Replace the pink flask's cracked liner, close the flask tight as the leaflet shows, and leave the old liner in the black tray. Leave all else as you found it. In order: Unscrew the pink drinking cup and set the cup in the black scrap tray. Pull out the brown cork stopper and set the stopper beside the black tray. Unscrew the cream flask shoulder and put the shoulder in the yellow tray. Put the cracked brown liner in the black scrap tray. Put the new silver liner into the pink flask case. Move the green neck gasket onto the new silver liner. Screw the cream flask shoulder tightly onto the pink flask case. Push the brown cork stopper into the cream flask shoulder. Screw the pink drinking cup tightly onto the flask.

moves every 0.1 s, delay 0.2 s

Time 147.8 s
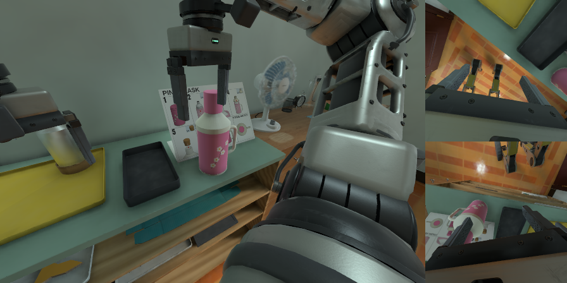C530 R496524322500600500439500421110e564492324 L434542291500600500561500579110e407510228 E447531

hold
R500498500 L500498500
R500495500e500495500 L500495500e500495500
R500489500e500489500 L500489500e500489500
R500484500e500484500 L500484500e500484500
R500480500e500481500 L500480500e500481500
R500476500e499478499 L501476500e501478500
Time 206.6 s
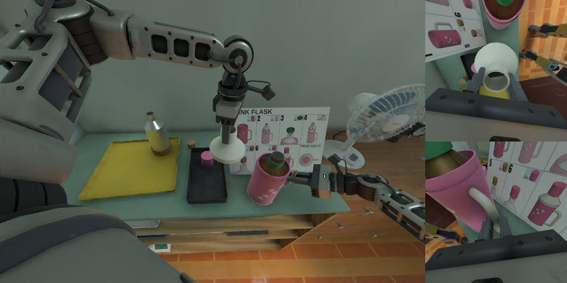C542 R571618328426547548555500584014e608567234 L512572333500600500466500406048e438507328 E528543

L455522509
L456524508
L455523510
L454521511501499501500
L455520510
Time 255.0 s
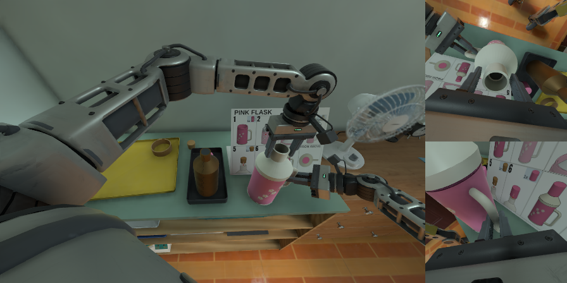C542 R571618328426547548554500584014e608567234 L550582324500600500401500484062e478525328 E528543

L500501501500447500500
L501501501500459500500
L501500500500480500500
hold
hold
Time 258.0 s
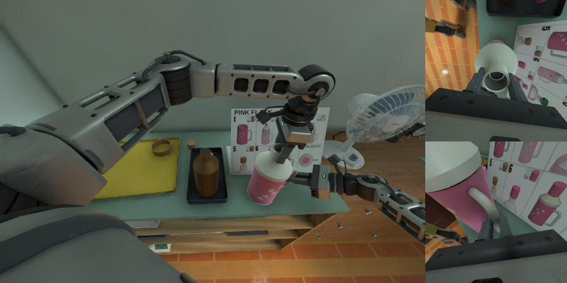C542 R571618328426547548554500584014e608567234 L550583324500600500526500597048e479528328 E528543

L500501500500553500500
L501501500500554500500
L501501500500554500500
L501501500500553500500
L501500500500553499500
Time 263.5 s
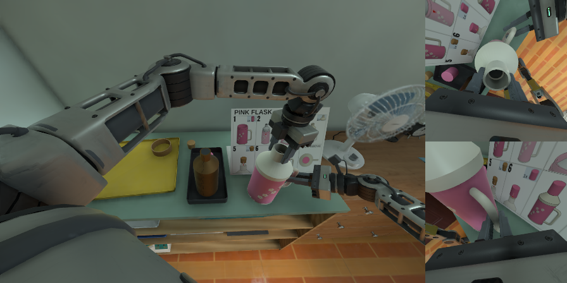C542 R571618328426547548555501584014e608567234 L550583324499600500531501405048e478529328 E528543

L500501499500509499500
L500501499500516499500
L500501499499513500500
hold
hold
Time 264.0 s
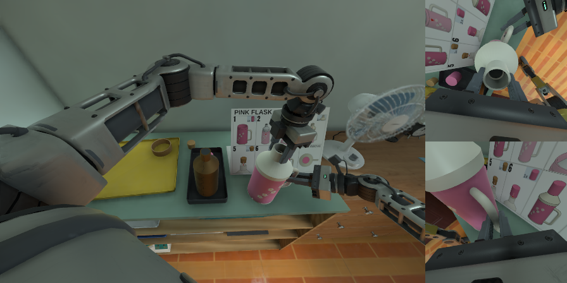C542 R571618328426547548555500584014e608567234 L550583324500600501520501402048e478529329 E528543

L500500498499499500500
L500500498499495500500
hold
L500500500499498500522
hold
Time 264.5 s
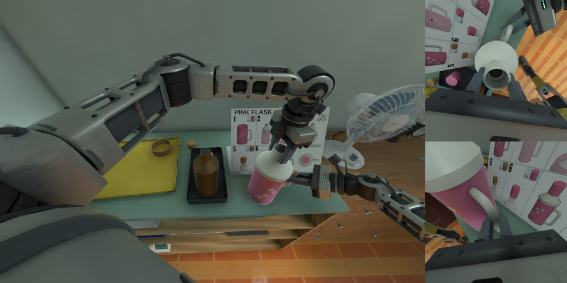C542 R571618328426548547554500584014e608567234 L550583324500600501522501402048e478529328 E528543

hold
hold
L500497501500498500500
L501479499500492500500
L501460499500484500500
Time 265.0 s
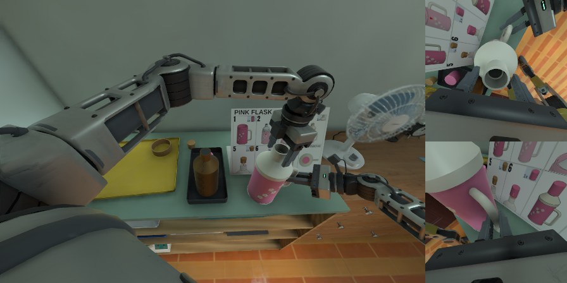C542 R571618328426548548554500584014e608567234 L550583324500600500523500403070e478529328 E528543

L498451500500479500500
L493453504500475500500
L478470511500470500500
L463492518500468500500
L457514521499471500500
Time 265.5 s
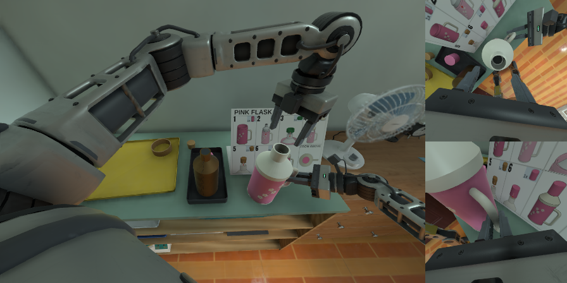C542 R571618328426548548555500584014e608567234 L548561325500600501557500418070e477519328 E528543

L459528520499476500500
L462532520500478501500e461513506
L463531521500478501500e463511503
L463531522500479500500
L463532522500479500500
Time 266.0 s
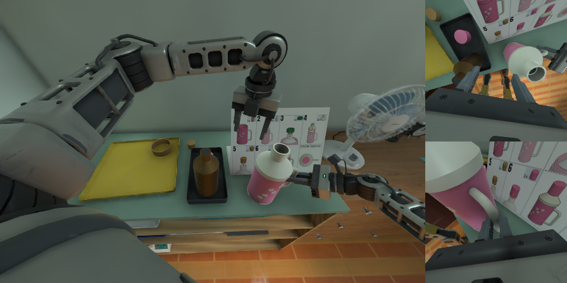C542 R571618328426548548555500584014e608567234 L525572336500600500590500456070e456522333 E528543

L463532522500479500500
L463531522500478500500
L465529526500478500500
L467529530500479500494
L470530534500479500500
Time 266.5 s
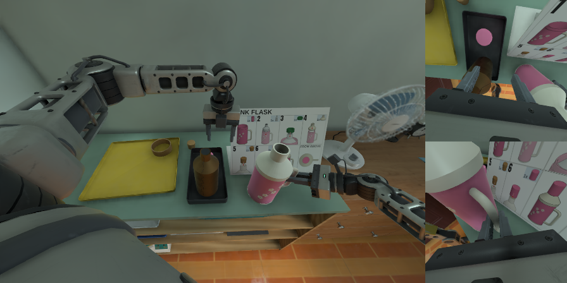C542 R571618328426548548555500584014e608567234 L507587347500600500600500492070e436530332 E528543

L473530535500478500500
L474530536500478501500
L473530536500479501500
L473529535501479500500
L473529535501479500500
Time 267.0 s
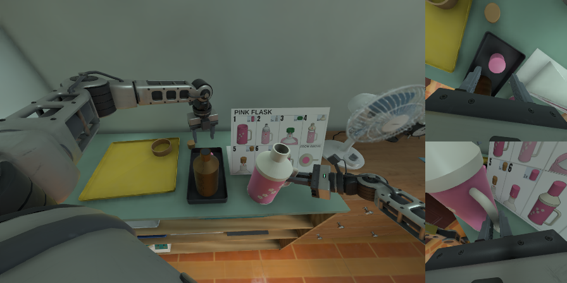C542 R571618328426548548555500584014e608567234 L489605367500600499593500537064e429537330 E528543

L475530535500479500500
L478530534500479500500
L479527530501481500500
L482522525501485500500
L490512515501492500500
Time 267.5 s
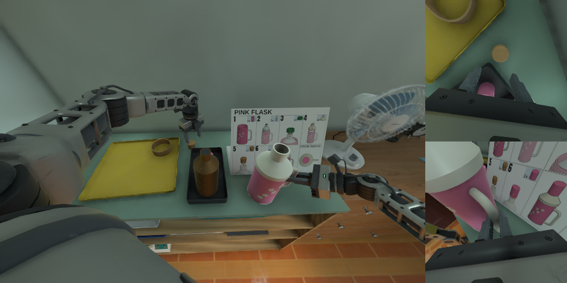C542 R571618328426548548555500584014e608567234 L475622386500600499571501571064e434545330 E528543

L498503505
hold
L501500500
L501500500500500500500
hold
L501506500
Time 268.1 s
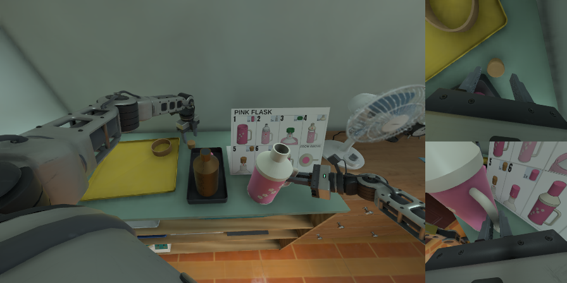C542 R571618328426548548555500584014e608567234 L471626392500600500563500578064e440549330 E528543

L502516499
L502521498
L501518500
L501511500
hold
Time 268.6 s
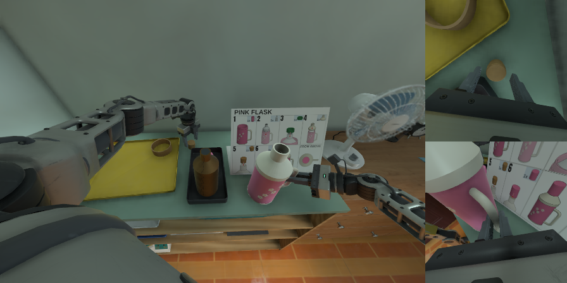C542 R571618328426548548555500584014e608567234 L471633391500600500563500578064e442552330 E528543

L500501501
hold
L500500500500500500460
L500500500500500500460
L500500500500500500460
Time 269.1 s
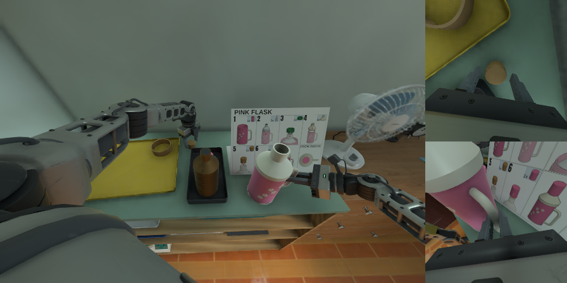C542 R571618328426548548555500584014e608567234 L471635391500600500563500578059e445554330 E528543

L501500500500500500490
L500497500500500500490
L500490500500500500490
L499484500
L498480501
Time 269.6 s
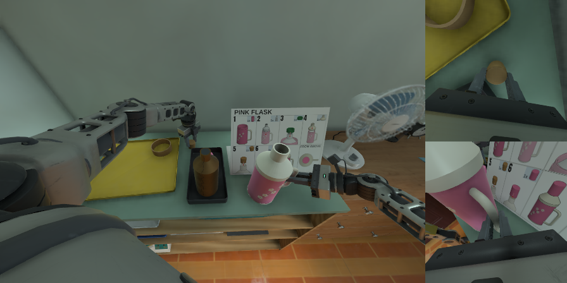C542 R571618328426548548555500584014e608567234 L471634391500600500563500578042e444553330 E528543

L499484500
L500492500
hold
hold
hold
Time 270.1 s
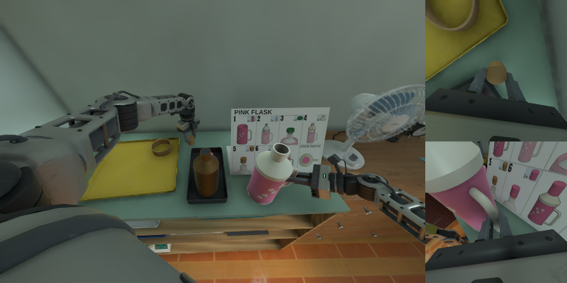C542 R571618328426548548555500584014e608567234 L471626391500600500563500578042e439549330 E528543

hold
L500501500
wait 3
L503480499499497499500
L508459496499495498500
L516452489499494498500e484474501
L523457481498493498500
L530463476498493498500
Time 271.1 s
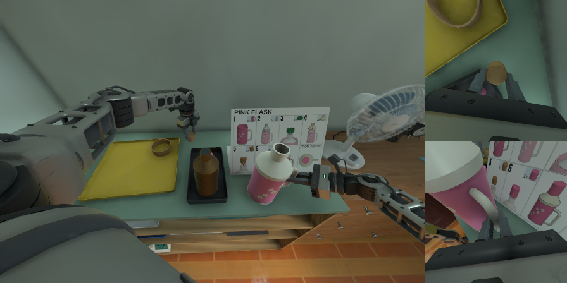C542 R571618328426548548555500584014e608567234 L472618390502600500560499580042e436545330 E528543

L535468473498493498500
L537473471498494498500
L537476469498494498500
L537477468498494498500
L539477468498494497500
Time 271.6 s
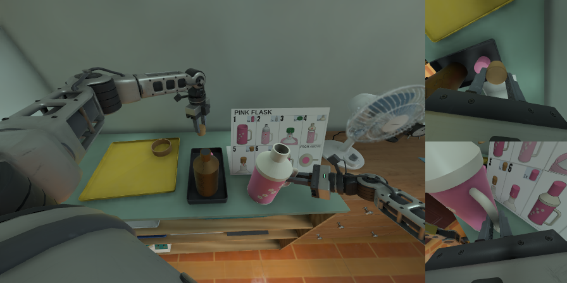C542 R571618328426548548555500584014e608567234 L489598377505600498549499587042e432536331 E528543

L538476468498494497500
L537475469499494498500e515487503
L537475471499493498500
L537476472499493498500
L536476471499494497500
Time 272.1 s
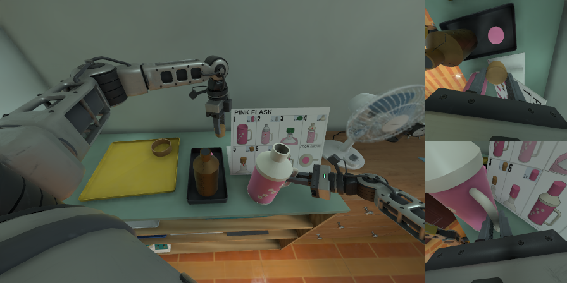C542 R571618328426548548555500584014e608567234 L509584359510599496538500592042e438530332 E528543

L535475470499494497500
L536474469499494497500
L537474469499494498500
L536474469499494498500
L535475469499494497500
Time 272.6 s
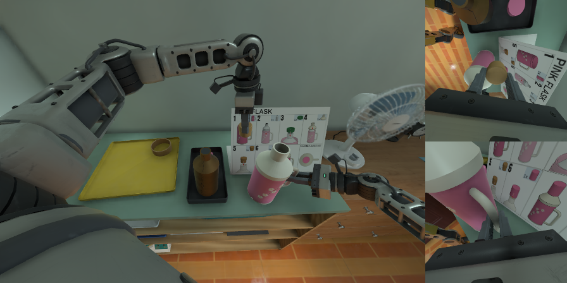C542 R571617328426548548555500584014e608566234 L527571344515599496527500596042e450524333 E528543

L534488471499493497500
L531504475500492497500
L519516486500494497500
L506520497499497498500
L500513502
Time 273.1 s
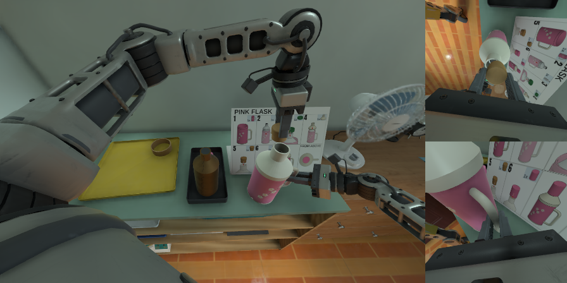C542 R571617328426548548555500584014e608566234 L548562326520598498513500599042e466519331 E528543

L499505501500500500500
L500504500
L501506500
L499505501
L496502501
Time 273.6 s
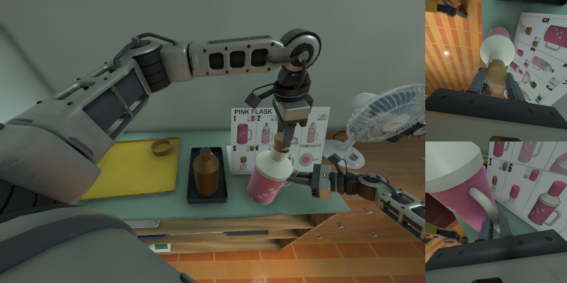C542 R571617328426548548555500584014e608567234 L550568325522598498511500599042e466522331 E528543

L496501501
L497502501500500503500
L500505500501500509500
L503507500502500514500
L504509500502500515500
